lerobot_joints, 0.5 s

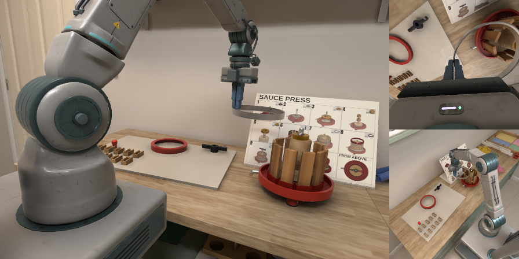R joints 20 26 3 92 -2 62 2, 565 -159 240, 0 0 -100, -31 -95 0, 3. Torso joints 581. Base. Camera -193 -337 344, 89 38 -24, 41 -91 4
{"j1.pos": 19.5, "j2.pos": 26.4, "j3.pos": 2.8, "j4.pos": 91.8, "j5.pos": -1.6, "j6.pos": 61.9, "j7.pos": 2.0, "grip.pos": 3, "t1.pos": 581.2, "forward.pos": 0.0, "left.pos": 0.0, "turn_left.pos": 0.0}

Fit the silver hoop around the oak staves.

{"j1.pos": 27.4, "j2.pos": 34.3, "j3.pos": -2.0, "j4.pos": 84.1, "j5.pos": 1.3, "j6.pos": 61.4, "j7.pos": 2.4, "grip.pos": 0, "t1.pos": 581.2, "forward.pos": 0.0, "left.pos": 0.0, "turn_left.pos": 0.0}
